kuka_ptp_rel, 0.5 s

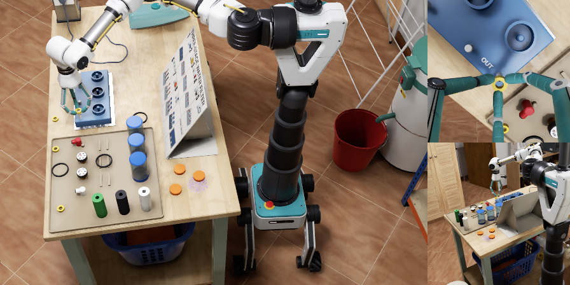R joints 86 133 -105 94 92 -71 -62, -24 -803 942, 0 0 -100, 92 39 0, 19, tips 0 -14 199, 13 9 199, -16 8 199. Torso joints 450. Base. Camera 1321 -378 2414, -62 4 -78, 5 100 1

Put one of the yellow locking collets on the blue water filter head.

PTP_REL {A1 0.07, A2 -0.05, A3 -0.37, A4 0.08, A5 -0.10, A6 0.32, A7 0.14}
GRIP(3.7)
SET_index({index_x 1.0, index_y -1.1, index_z 0.7})
SET_middle({middle_x 1.2, middle_y 0.6, middle_z -0.7})
